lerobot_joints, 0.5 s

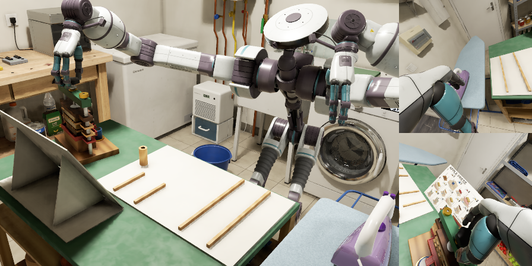R joints 142 74 -74 79 93 -85 -8, 744 -608 286, 0 -1 -100, 97 25 -1, 62, tips 21 17 153, 34 99 155, 9 99 155. L joints 152 65 -71 136 91 -112 86, 514 252 286, 0 0 -100, -94 -34 0, 119, tips 21 14 152, 30 -130 154, 6 -130 154. Torso joints 278. Camera 1583 394 684, -78 -44 -44, -50 87 3
{"right_j1.pos": 141.6, "right_j2.pos": 73.6, "right_j3.pos": -73.5, "right_j4.pos": 79.5, "right_j5.pos": 93.3, "right_j6.pos": -85.0, "right_j7.pos": -7.6, "right_grip.pos": 52, "right_thumb_x.pos": 21.3, "right_thumb_y.pos": 16.6, "right_thumb_z.pos": 153.5, "right_index_x.pos": 33.6, "right_index_y.pos": 98.7, "right_index_z.pos": 155.0, "right_middle_x.pos": 8.5, "right_middle_y.pos": 98.8, "right_middle_z.pos": 154.8, "left_j1.pos": 152.3, "left_j2.pos": 65.0, "left_j3.pos": -70.6, "left_j4.pos": 136.1, "left_j5.pos": 91.3, "left_j6.pos": -111.5, "left_j7.pos": 86.0, "left_grip.pos": 100, "left_thumb_x.pos": 21.4, "left_thumb_y.pos": 13.6, "left_thumb_z.pos": 151.9, "left_index_x.pos": 29.9, "left_index_y.pos": -129.6, "left_index_z.pos": 153.6, "left_middle_x.pos": 5.8, "left_middle_y.pos": -130.1, "left_middle_z.pos": 154.5, "t1.pos": 278.2}

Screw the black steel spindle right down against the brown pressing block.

{"right_j1.pos": 139.8, "right_j2.pos": 64.9, "right_j3.pos": -70.4, "right_j4.pos": 59.2, "right_j5.pos": 111.9, "right_j6.pos": -101.3, "right_j7.pos": -53.9, "right_grip.pos": 33, "right_thumb_x.pos": 21.4, "right_thumb_y.pos": 27.2, "right_thumb_z.pos": 153.5, "right_index_x.pos": 33.6, "right_index_y.pos": 87.7, "right_index_z.pos": 155.0, "right_middle_x.pos": 9.3, "right_middle_y.pos": 90.9, "right_middle_z.pos": 154.4, "left_j1.pos": 152.3, "left_j2.pos": 65.0, "left_j3.pos": -70.6, "left_j4.pos": 136.3, "left_j5.pos": 91.4, "left_j6.pos": -111.5, "left_j7.pos": 86.2, "left_grip.pos": 100, "left_thumb_x.pos": 21.4, "left_thumb_y.pos": 13.5, "left_thumb_z.pos": 151.9, "left_index_x.pos": 29.9, "left_index_y.pos": -129.6, "left_index_z.pos": 153.6, "left_middle_x.pos": 5.8, "left_middle_y.pos": -130.1, "left_middle_z.pos": 154.5, "t1.pos": 279.8}
